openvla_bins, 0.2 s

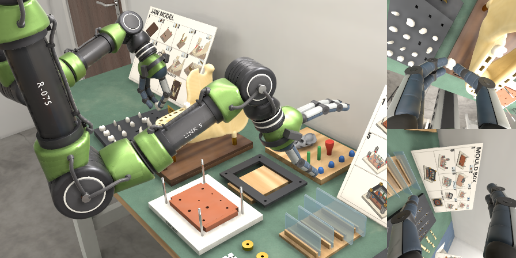R 268 20 1027, 85 18 50, 32 -92 -21, 126, tips 0 -75 146, 12 74 147, -12 74 147. L -107 -78 1495, 9 86 50, 83 21 -52, 11, tips 0 12 145, 12 -15 146, -12 -18 147. Base. Camera 809, -10 -87 -49

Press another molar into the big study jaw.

128 128 128 128 128 128 255 128 128 128 128 128 128 128 128 128 152 122 104 128 127 127 0 128 128 128 128 128 128 128 128 128 128 128 128
